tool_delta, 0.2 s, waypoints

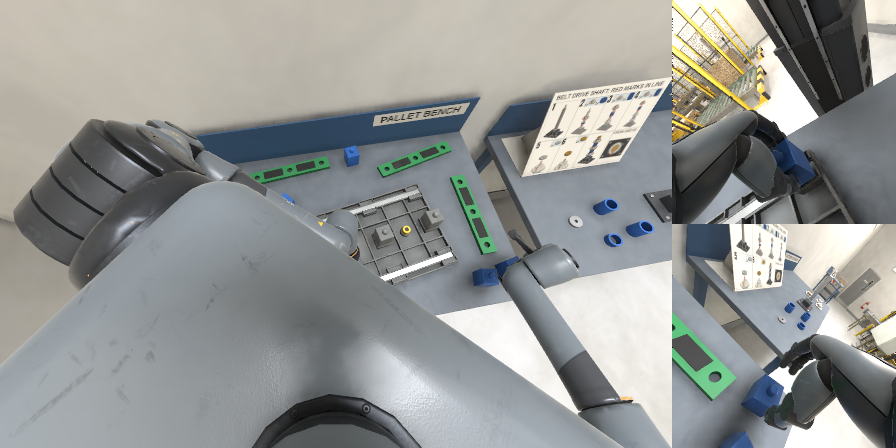R 533 712 171, 0 100 0, 93 0 37, 60, tips 16 8 124, 27 85 124, 6 85 124, -13 40 67. L 28 726 98, 0 100 0, -33 0 95, 38, tips 17 -18 123, 26 -73 125, 6 -73 125, -14 -43 57. Base. Head 36 68. Camera 810, 0 93 38, 100 0 0

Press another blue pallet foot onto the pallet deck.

R500500500500500500499t500500500i500500500m500500500r500500500 L500501499500500500485t503470491i499515497m500516495r500501501 B500500500
